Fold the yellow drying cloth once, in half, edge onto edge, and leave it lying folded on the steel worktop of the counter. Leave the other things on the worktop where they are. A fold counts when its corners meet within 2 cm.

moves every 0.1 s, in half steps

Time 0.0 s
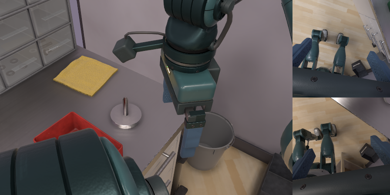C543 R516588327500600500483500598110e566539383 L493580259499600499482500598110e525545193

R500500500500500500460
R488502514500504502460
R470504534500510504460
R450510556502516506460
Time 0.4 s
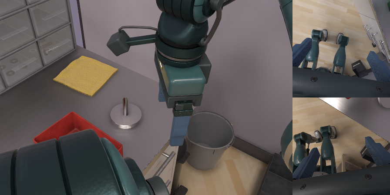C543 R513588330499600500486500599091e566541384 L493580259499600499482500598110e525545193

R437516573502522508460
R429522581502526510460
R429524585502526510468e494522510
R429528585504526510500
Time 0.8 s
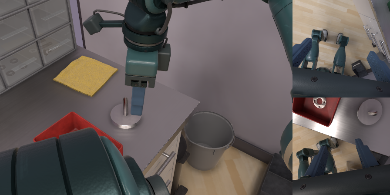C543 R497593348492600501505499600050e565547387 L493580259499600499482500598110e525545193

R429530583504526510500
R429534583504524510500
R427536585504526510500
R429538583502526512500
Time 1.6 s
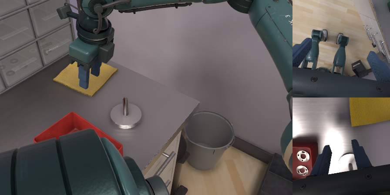C543 R469608380482598509539499592041e553552386 L493580259499600499482500598110e525545193

R452528552502518510500
R468516534
R486506514502504504500
hold
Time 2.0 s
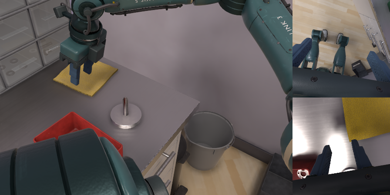C543 R462612387479597512547500588041e548552384 L493580259499600499482500598110e525545193

hold
R496504504
R482520526
R466538550
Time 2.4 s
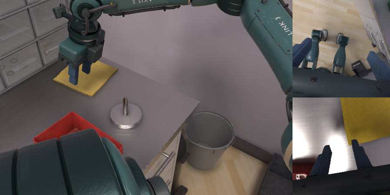C543 R461613389478597512547500588041e547552384 L493580259499600499482500598110e525545193

R457552564500502500500
R460554558500502500500
R476552536
R490548514
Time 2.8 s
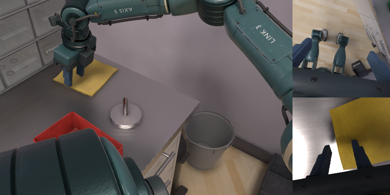C543 R453626400479597512548500588041e537556380 L493580259499600499482500598110e525545193

R498542502
R500534500
R500520500
hold
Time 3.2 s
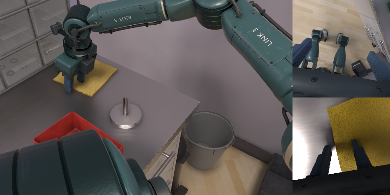C543 R453630400478597512548500588041e535558380 L493580259499600500482500598110e525545193

hold
R504504508500500500460
R508502514
R510502516
R508502514
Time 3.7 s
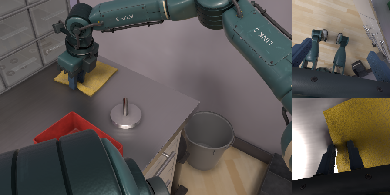C543 R454630402478597512548499588025e537558381 L493580259499600499482500598110e525545193

R506504510
R504504508
hold
R502500504
